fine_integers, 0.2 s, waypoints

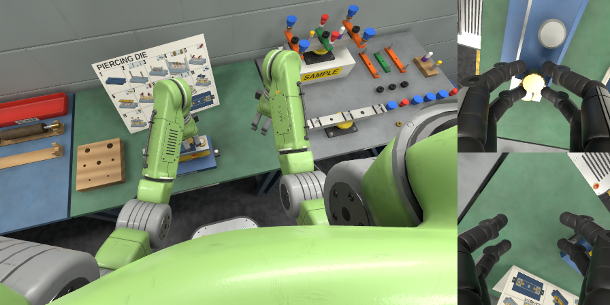R 446 -233 190, 1 0 -100, -72 70 -1, 60, tips 18 -38 146, 18 38 147, -18 38 147, -18 -38 147. L 448 44 159, 0 0 -100, 97 26 0, 18, tips 18 17 147, 18 -17 146, -18 -17 147, -18 18 146. Base. Head -13 67. Camera 89 -14 847, 38 -9 -92, -23 -97 0
44582,-23301,18962,-12214,28910,-84,6046,1811,-3799,14643,1842,3847,14681,-1842,3849,14653,-1842,-3819,14662,44829,4379,15940,-19079,-24943,-8,1760,1809,1696,14680,1842,-1664,14635,-1842,-1662,14656,-1842,1757,14642,0,0,0,-2342,11711

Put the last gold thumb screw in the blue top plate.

44603,-23308,18943,-12215,28912,-85,6062,1811,-3835,14642,1842,3841,14686,-1842,3881,14656,-1842,-3879,14665,44831,4386,15894,-12528,-28778,-10,1786,1836,1766,14726,1842,-1695,14645,-1842,-1782,14659,-1842,1783,14675,2,2,0,-2339,11696
